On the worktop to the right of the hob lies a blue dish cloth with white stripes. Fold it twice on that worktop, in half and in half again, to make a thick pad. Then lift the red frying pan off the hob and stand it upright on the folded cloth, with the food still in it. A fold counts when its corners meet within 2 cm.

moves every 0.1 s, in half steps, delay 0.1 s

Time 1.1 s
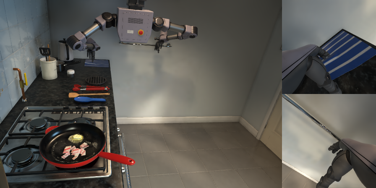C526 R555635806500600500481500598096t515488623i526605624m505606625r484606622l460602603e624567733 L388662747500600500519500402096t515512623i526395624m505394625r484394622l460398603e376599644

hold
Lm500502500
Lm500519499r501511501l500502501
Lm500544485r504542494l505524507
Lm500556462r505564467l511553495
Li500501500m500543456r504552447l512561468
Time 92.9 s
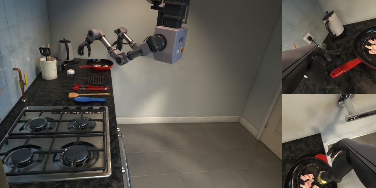C526 R434638781440567457530569565055t515512624i524581625m505582625r486582622l465582609e514623738 L387632685503600498591497458055t515488624i524418625m505418625r486418621l465418609e472624652

done
